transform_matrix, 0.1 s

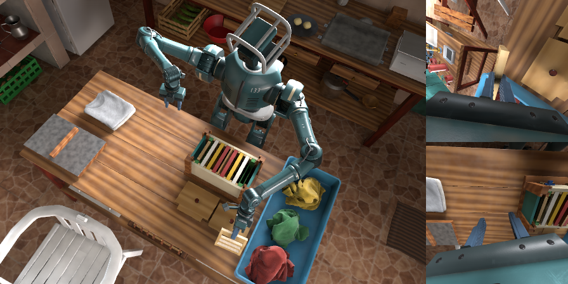R 316 -262 322, 8 2 -100, -25 97 0, 50. L 686 266 209, 57 2 -82, -81 -14 -57, 13. Base. Camera 1020 252 1548, -45 -18 -88, -47 88 6
right matrix: -0.964 -0.254 0.080 0.316 -0.253 0.967 0.023 -0.262 -0.084 0.002 -0.996 0.322; gripper: 0.050
left matrix: 0.127 -0.812 0.570 0.686 -0.990 -0.142 0.019 0.266 0.066 -0.566 -0.822 0.209; gripper: 0.013
base: 0.000 0.000 0.000

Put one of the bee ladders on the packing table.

right matrix: -0.964 -0.254 0.080 0.316 -0.253 0.967 0.023 -0.262 -0.083 0.002 -0.997 0.321
left matrix: 0.025 -0.781 0.625 0.717 -0.999 -0.032 0.001 0.272 0.019 -0.624 -0.781 0.180; gripper: 0.000
